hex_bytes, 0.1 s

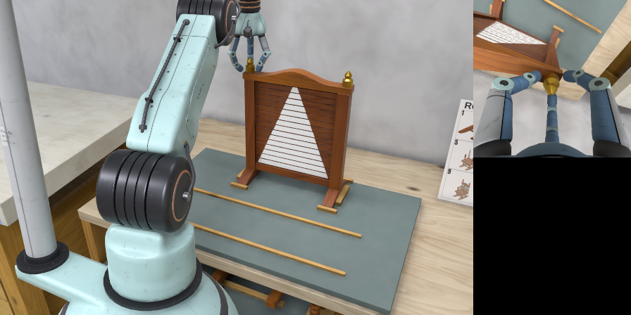R 26 403 1219, -1 100 0, -83 -1 56, 42, tips 0 -29 147, 25 14 147, -25 15 147. Base. Camera 787, -1 50 87, 100 3 0

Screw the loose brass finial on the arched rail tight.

8088038047FB804561B43800800800800800800800800800800800800
